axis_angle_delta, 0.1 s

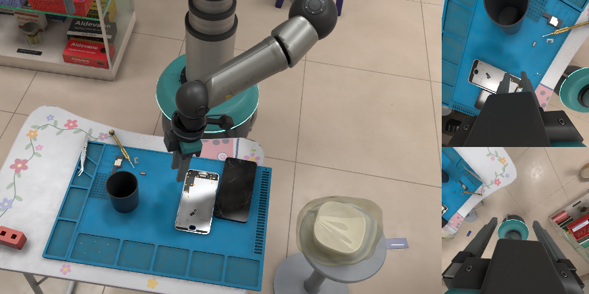R 431 14 926, 0 0 -100, 0 -100 0, 80. L 398 411 707, 15 -4 -99, -26 -97 0, 24. Camera 695 875 1589, -38 -43 -82, -80 60 6

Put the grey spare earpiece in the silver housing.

right position: 0.0 0.0 0.0
left position: 1.2 -4.4 0.1; rotation: 0.10 0.31 -0.95 12.7
